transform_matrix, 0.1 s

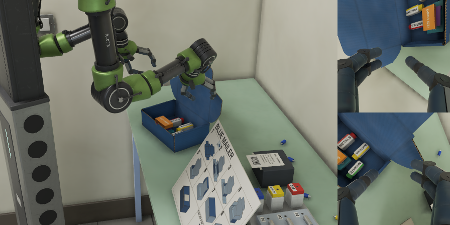R 506 -131 216, 51 16 -85, 70 -65 30, 54, tips 0 -35 145, 12 36 147, -12 36 146. L 414 109 260, 68 -21 -70, -65 26 -71, 39, tips 0 29 145, 12 -28 146, -12 -27 146. Base. Camera -459 -1439 1043, 47 74 -48, 85 -53 0
right matrix: 0.504 0.701 0.505 0.506 0.745 -0.649 0.156 -0.131 0.437 0.297 -0.849 0.216; gripper: 0.054; thumb: 0.000 -0.035 0.145; index: 0.012 0.036 0.147; middle: -0.012 0.036 0.146
left matrix: -0.329 -0.652 0.683 0.414 -0.943 0.260 -0.207 0.109 -0.042 -0.712 -0.701 0.260; gripper: 0.039; thumb: 0.000 0.029 0.145; index: 0.012 -0.028 0.146; middle: -0.012 -0.027 0.146
base: 0.000 0.000 0.000

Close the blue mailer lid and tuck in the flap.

right matrix: 0.236 0.798 0.554 0.542 0.864 -0.434 0.257 -0.161 0.445 0.418 -0.792 0.216; gripper: 0.045; thumb: 0.000 -0.030 0.145; index: 0.012 0.031 0.147; middle: -0.012 0.031 0.146
left matrix: -0.229 -0.668 0.708 0.467 -0.972 0.114 -0.207 0.068 0.058 -0.736 -0.675 0.288; thumb: 0.000 0.028 0.145; index: 0.012 -0.027 0.146; middle: -0.012 -0.028 0.146
